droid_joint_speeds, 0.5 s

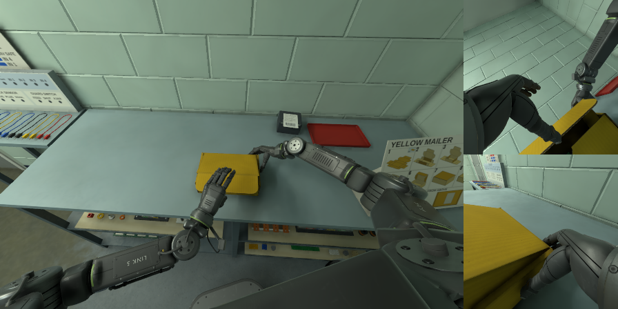R joints 36 50 -53 73 104 -36 -7, 561 -250 860, -10 58 -81, 99 17 -1, 81, tips 12 -10 103, 17 89 104, 3 89 105, -11 90 102, -23 88 85. L joints 36 31 -89 116 -68 -45 103, 409 -88 981, 64 -58 -50, -38 34 -86, 81, tips 12 10 103, 18 -90 104, 3 -90 105, -11 -90 102, -23 -88 86. Torso joints 796. Base. Head -15 49. Camera 128 -22 1463, 63 -17 -76, -27 -96 0

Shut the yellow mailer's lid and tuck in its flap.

[0.00, 0.00, 0.00, 0.00, 0.00, 0.00, 0.00, 0.00, 0.000, 0.000, 0.000, 0.000, 0.000, 0.000, 0.000, 0.000, 0.000, 0.000, 0.000, 0.000, 0.000, 0.000, 0.000, 0.04, -0.20, -0.04, -0.59, -0.83, -0.28, 0.86, 0.00, 0.000, 0.000, 0.000, 0.000, 0.000, 0.000, 0.000, 0.000, 0.000, 0.000, 0.000, 0.000, 0.000, 0.000, 0.000, 0.000, 0.000, 0.000, 0.000, 0.00, 0.00]
